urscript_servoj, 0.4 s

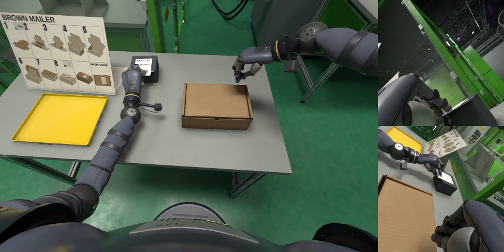R joints 93 48 -103 89 125 -41 -47, 586 -146 965, 6 16 -99, 36 92 17, 0, tips 13 50 121, 21 49 125, 3 49 124, -12 51 122, -28 53 110. L joints 13 16 -16 82 -98 -20 114, 688 249 878, 89 8 -45, -45 -4 -89, 2, tips 15 -37 125, 24 -54 127, 6 -55 125, -10 -40 66, -21 -40 60. Torso joints 689. Camera 118 4 1386, 52 3 -85, 6 -100 0
servoj([1.6265, 0.8412, -1.8064, 1.5457, 2.1838, -0.7110, -0.8124]) # right
rq_move(255) # right
set_thumb([0.013, 0.050, 0.121]) # right
set_index([0.021, 0.049, 0.125]) # right
set_middle([0.003, 0.049, 0.124]) # right
set_ring([-0.012, 0.051, 0.122]) # right
set_little([-0.028, 0.053, 0.110]) # right
servoj([0.2352, 0.2711, -0.2784, 1.4374, -1.7091, -0.3553, 1.9975]) # left
rq_move(249) # left
set_thumb([0.015, -0.037, 0.125]) # left
set_index([0.024, -0.054, 0.127]) # left
set_middle([0.006, -0.055, 0.125]) # left
set_ring([-0.010, -0.040, 0.066]) # left
set_little([-0.021, -0.040, 0.060]) # left
set_torso([0.689])

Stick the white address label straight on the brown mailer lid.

servoj([1.6262, 0.8407, -1.8062, 1.5448, 2.1841, -0.7114, -0.8128]) # right
set_thumb([0.020, 0.079, 0.101]) # right
set_index([0.019, 0.028, 0.114]) # right
set_middle([0.005, 0.039, 0.119]) # right
set_little([-0.028, 0.054, 0.110]) # right
servoj([0.2362, 0.2710, -0.2792, 1.4349, -1.7099, -0.3553, 1.9988]) # left
rq_move(254) # left
set_thumb([0.016, -0.050, 0.121]) # left
set_index([0.022, -0.043, 0.123]) # left
set_middle([0.006, -0.049, 0.123]) # left
set_ring([-0.010, -0.040, 0.063]) # left
set_little([-0.021, -0.040, 0.057]) # left
